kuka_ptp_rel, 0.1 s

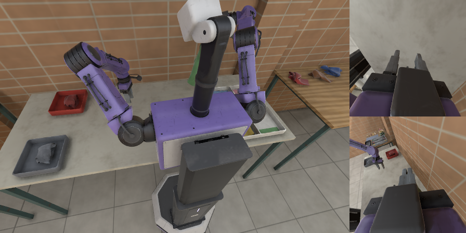R joints 139 -1 -38 63 136 -121 -57, 641 -251 1302, 36 88 -32, 92 -38 0, 2. L joints 144 25 12 102 -11 -68 109, 473 270 965, -17 -5 -98, 94 -29 -15, 44. Torso joints 754. Base. Camera -306 190 1667, 63 -17 -76, -23 -97 3

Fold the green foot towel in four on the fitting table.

R: PTP_REL {A1 0.00, A2 -0.07, A3 0.01, A4 0.05, A5 0.00, A6 0.05, A7 -0.02}
R: GRIP(0.0)
L: PTP_REL {A1 -0.06, A2 0.01, A3 0.01, A4 -0.08, A5 0.02, A6 -0.03, A7 -0.03}
